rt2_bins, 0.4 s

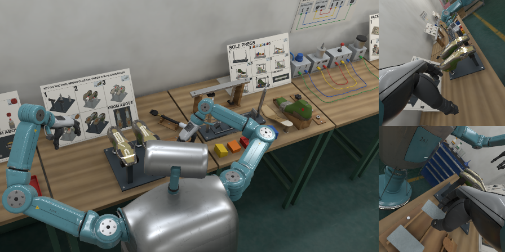R 450 -240 100, -1 0 -100, -19 98 0, 32, tips 16 23 125, 21 69 126, 4 70 125. L 515 259 293, 0 0 -100, -42 91 0, 85, tips 15 3 125, 21 -97 125, 4 -97 125. Base. Camera -572 400 1433, 60 -38 -70, -45 -89 9

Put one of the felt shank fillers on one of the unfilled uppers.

0 137 134 174 128 135 124 209 128 128 128 128 128 128 128 128 128 128 128 128 128 128 128 29 128 128 128 128 128 128 128 128 128 128 128 128
